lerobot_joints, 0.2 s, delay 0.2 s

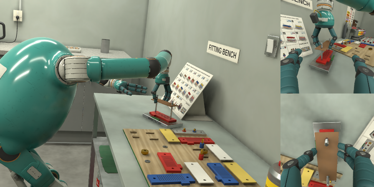R joints 116 40 -72 62 90 -95 41, 634 -103 113, 0 -4 -100, 99 11 0, 51, tips 0 -35 146, 12 34 147, -12 33 147. L joints 72 66 -59 110 14 6 145, 559 19 129, 42 -90 -8, -91 -42 0, 126, tips 0 75 145, 12 -74 147, -12 -74 147. Torso joints 369. Base. Camera -479 -1547 583, 54 80 -24, 84 -53 11
{"right_j1.pos": 115.6, "right_j2.pos": 40.4, "right_j3.pos": -72.3, "right_j4.pos": 61.8, "right_j5.pos": 89.7, "right_j6.pos": -95.4, "right_j7.pos": 40.7, "right_grip.pos": 40, "right_thumb_x.pos": 0.0, "right_thumb_y.pos": -34.6, "right_thumb_z.pos": 145.5, "right_index_x.pos": 11.5, "right_index_y.pos": 34.0, "right_index_z.pos": 147.4, "right_middle_x.pos": -11.5, "right_middle_y.pos": 33.1, "right_middle_z.pos": 146.7, "left_j1.pos": 72.3, "left_j2.pos": 65.9, "left_j3.pos": -58.8, "left_j4.pos": 110.1, "left_j5.pos": 14.3, "left_j6.pos": 6.4, "left_j7.pos": 145.0, "left_grip.pos": 100, "left_thumb_x.pos": 0.0, "left_thumb_y.pos": 75.1, "left_thumb_z.pos": 145.5, "left_index_x.pos": 11.5, "left_index_y.pos": -74.1, "left_index_z.pos": 146.5, "left_middle_x.pos": -11.5, "left_middle_y.pos": -74.1, "left_middle_z.pos": 146.5, "t1.pos": 368.8, "forward.pos": 0.0, "left.pos": 0.0, "turn_left.pos": 0.0}

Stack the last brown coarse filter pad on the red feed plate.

{"right_j1.pos": 114.6, "right_j2.pos": 40.5, "right_j3.pos": -72.4, "right_j4.pos": 62.4, "right_j5.pos": 89.2, "right_j6.pos": -94.5, "right_j7.pos": 40.9, "right_grip.pos": 29, "right_thumb_x.pos": 0.0, "right_thumb_y.pos": -22.8, "right_thumb_z.pos": 143.5, "right_index_x.pos": 11.5, "right_index_y.pos": 25.8, "right_index_z.pos": 146.3, "right_middle_x.pos": -11.5, "right_middle_y.pos": 23.9, "right_middle_z.pos": 145.4, "left_j1.pos": 72.3, "left_j2.pos": 65.9, "left_j3.pos": -58.8, "left_j4.pos": 110.1, "left_j5.pos": 14.3, "left_j6.pos": 6.4, "left_j7.pos": 145.0, "left_grip.pos": 100, "left_thumb_x.pos": 0.0, "left_thumb_y.pos": 75.1, "left_thumb_z.pos": 145.4, "left_index_x.pos": 11.5, "left_index_y.pos": -74.1, "left_index_z.pos": 146.5, "left_middle_x.pos": -11.5, "left_middle_y.pos": -74.1, "left_middle_z.pos": 146.5, "t1.pos": 368.8, "forward.pos": -0.1, "left.pos": 0.0, "turn_left.pos": 0.0}
